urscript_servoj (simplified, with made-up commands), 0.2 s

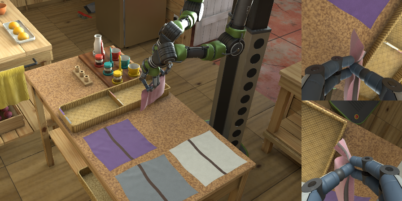R joints -48 11 91 -30 -100 -94, 406 99 188, -12 14 -98, -71 68 19, 0, tips 0 -5 142, 12 5 144, -12 4 144. L joints 7 1 101 36 -77 122, 523 203 187, 4 -5 -100, 64 -77 7, 0, tips 0 5 142, 12 -4 144, -12 -6 145. Torso joints 806. Base. Camera 1007 1490 1183, -28 -74 -61, -94 34 3
right: servoj([-0.8369, 0.1887, 1.5939, -0.5185, -1.7538, -1.6373])
right: rq_move(255)
right: set_thumb([0.000, -0.005, 0.142])
right: set_index([0.012, 0.005, 0.144])
right: set_middle([-0.012, 0.004, 0.144])
left: servoj([0.1197, 0.0221, 1.7549, 0.6366, -1.3469, 2.1365])
left: rq_move(255)
left: set_thumb([0.000, 0.005, 0.142])
left: set_index([0.012, -0.004, 0.144])
left: set_middle([-0.012, -0.006, 0.145])
set_torso([0.806])
set_base([0.000, 0.000, 0.0000])

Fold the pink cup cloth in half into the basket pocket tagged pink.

right: servoj([-0.8145, 0.1754, 1.6110, -0.5020, -1.8167, -1.5342])
right: set_thumb([0.000, 0.008, 0.135])
right: set_index([0.012, -0.006, 0.139])
right: set_middle([-0.012, -0.006, 0.139])
left: servoj([0.0734, 0.0743, 1.6945, 0.6828, -1.3918, 2.0569])
left: set_thumb([0.000, -0.007, 0.135])
left: set_index([0.012, 0.006, 0.139])
left: set_middle([-0.012, 0.005, 0.140])
set_base([0.000, 0.000, 0.0001])
